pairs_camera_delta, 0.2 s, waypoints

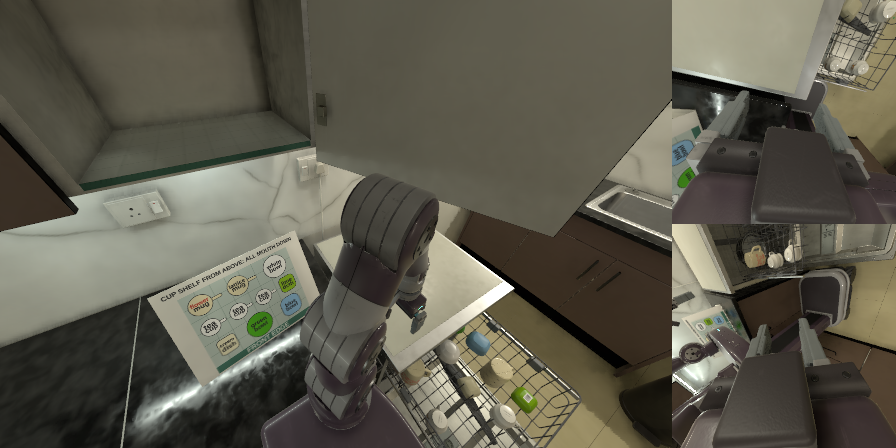R 504 634 194, -34 15 93, 35 94 -3, 42. L 186 254 637, 10 74 66, 54 52 -66, 94. Base. Head 60 40. Camera 1618, 0 -77 -64

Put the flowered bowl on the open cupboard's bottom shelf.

R: position x=+0 y=+0 z=+0 rotation rx=+0.5 ry=-0.1 rz=+0.4 | L: position x=+116 y=+76 z=-18 rotation rx=+6.9 ry=+1.9 rz=-12.8 | base forward=+0 left=+0 turn_left=+0.0 | head pan=-0.1 tilt=+0.0
